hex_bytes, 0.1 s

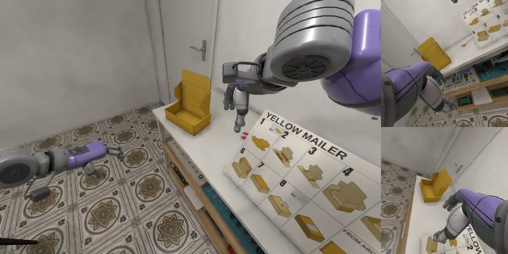R 109 224 297, 0 100 5, -6 -5 100, 69, tips 15 4 125, 21 88 125, 5 88 125, -12 89 121. L -267 424 277, 16 97 20, -61 26 -75, 56, tips 15 -12 125, 21 -82 125, 4 -83 126, -13 -82 122. Base. Camera 1313, 0 66 75, 100 0 0

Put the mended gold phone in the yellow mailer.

80080080080080080047B8008008008008008008008008008008008008008008008008008006AE8008008008008008008008008008008008007EF7CE812
